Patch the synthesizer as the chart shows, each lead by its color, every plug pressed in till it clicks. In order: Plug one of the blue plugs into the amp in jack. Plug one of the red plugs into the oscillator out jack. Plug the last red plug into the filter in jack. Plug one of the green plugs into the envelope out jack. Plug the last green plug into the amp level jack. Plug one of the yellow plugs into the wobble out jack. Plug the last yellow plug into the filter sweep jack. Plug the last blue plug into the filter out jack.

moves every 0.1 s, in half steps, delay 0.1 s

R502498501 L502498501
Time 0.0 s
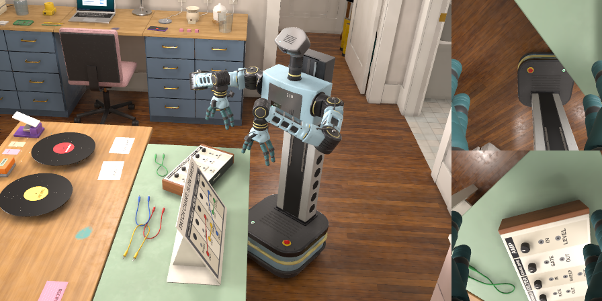C532 R502793777501600503573501432112t519434631i519566631m481566631r481434631e476770840 L542788697498600500427498568112t519566631i519434631m481434631r481566631e614764693

L504496497498500503500
L508492493493502508500e521494496
L516488484489506517500e542486491
L521482475485508524500e563480489
L525478468481510531500e579476489
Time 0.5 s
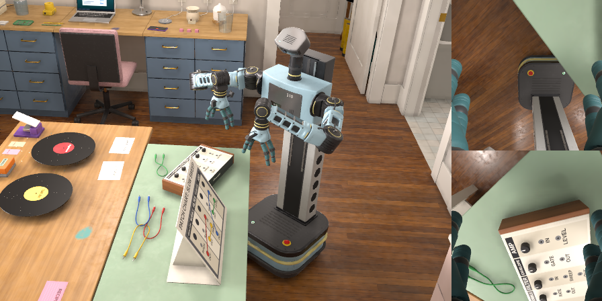C532 R502793777502600503573501432112t519434631i519566631m481566631r481434631e476770840 L543786695491600496428497570112t519566631i519434631m481434631r481566631e619762692

L527476464479510534500
L528474463476512535500
L528476463477512533500
L528476463477512533500
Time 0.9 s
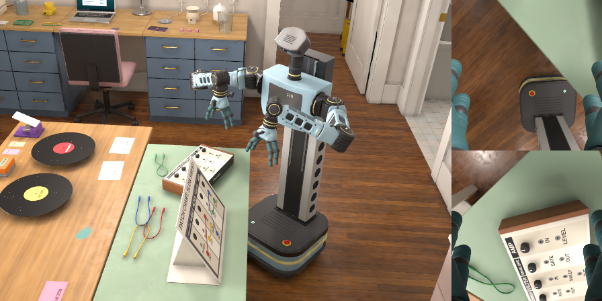C532 R502793777502600503573501432112t519434631i519566631m481566631r481434631e476770840 L546783690476596487433493573112t519566631i519434631m481434631r481566631e632760691

L528476463479512534500
L529476464478512536500
L530476462476510535500
L529476464476510535500
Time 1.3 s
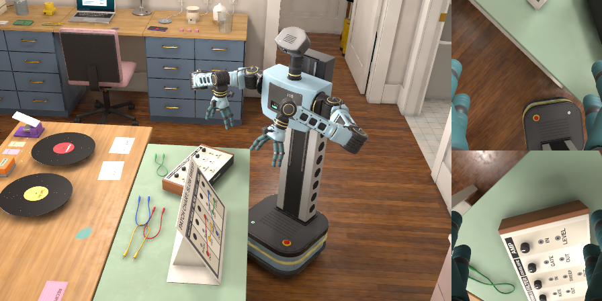C532 R502793777502600503573501432112t519434631i519566631m481566631r481434631e476770840 L550779684458588478439490579112t519566631i519434631m481434631r481566631e645762693

L528476463476510535500
L527478460478512536500
L527478460478512536500
L527478460476512535500
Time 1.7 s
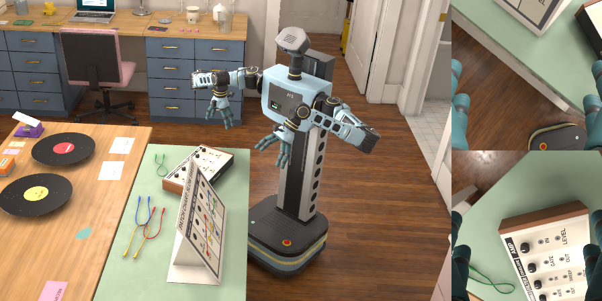C532 R502793777502600503573501432112t519434631i519566631m481566631r481434631e476770840 L554774677439574470446489584112t519566631i519434631m481434631r481566631e659764697

L526478462476510535500
R501500503 L525478463476510535500
L525476463476512535500
L526476462476512535500
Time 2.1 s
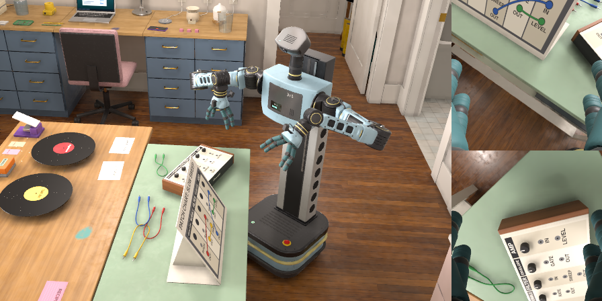C532 R503793777502600503573501432112t519434631i519566631m481566631r481434631e476770840 L557771671427559466452491587112t519566631i519434631m481434631r481566631e671763704

L528476463476512535500
L528476463476512535500
L528478463478512536500
L529478461478510536500
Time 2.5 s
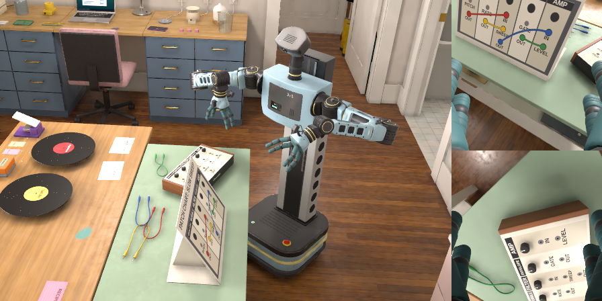C532 R503793777502600503573501432112t519434631i519566631m481566631r481434631e476770840 L560767666416541465460494591112t519566631i519434631m481434631r481566631e679761711

L527478460478510536500
L525480463478508531500
L522482469480506528500
L517484477487504520500
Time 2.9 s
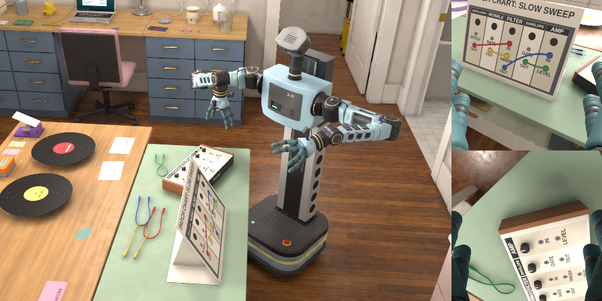C532 R503793777502600503573501432112t519434631i519566631m481566631r481434631e476770840 L564763660408522467466497594112t519566631i519434631m481434631r481566631e683760715

L510490485
L506494494
hold
hold
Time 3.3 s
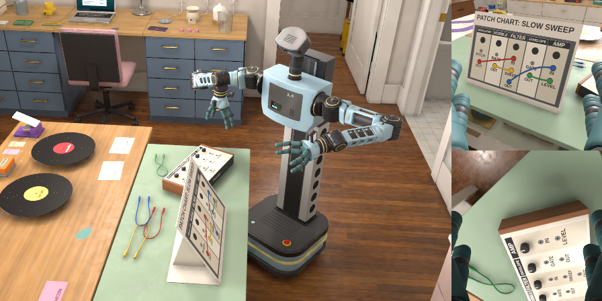C532 R503793777502600503573501432112t519434631i519566631m481566631r481434631e476770840 L566762658406514468467499594112t519566631i519434631m481434631r481566631e684761716

hold
hold
R501496503 L501494503
R501486503e499490497 L501486503e499490497
R501472503e499474497 L501470503e499476497
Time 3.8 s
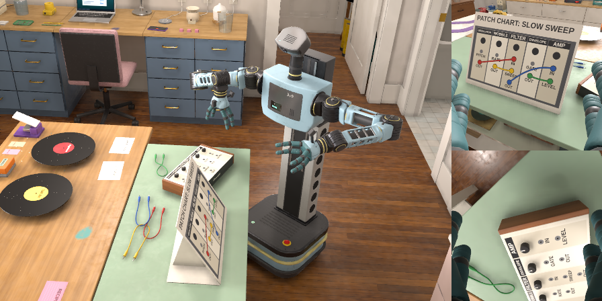C532 R503792777502600503573501432112t519434631i519566631m481566631r481434631e476770840 L566761658406514468467499594112t519566631i519434631m481434631r481566631e684760716

R501456503e499458497 L501454503e499460497
R501440503e500446496 L501438503e499452497
R501432503e500440496 L500432504e497444496
R501430503e500436496 L500430504e497440496
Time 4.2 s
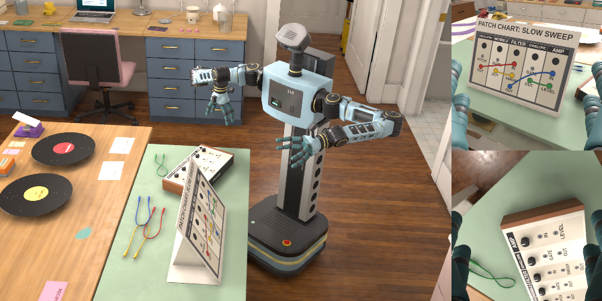C532 R503784777502600503573501432112t519434631i519566631m481566631r481434631e476763840 L566753658406514468467499594112t519566631i519434631m481434631r481566631e684754716

R502430501e499434497 L501432503e498436499
R500438500e501438498 L501436503e498438499
R499436502e501438498 L501436503e498438499
R501438503e500438500 L501438503e498438499
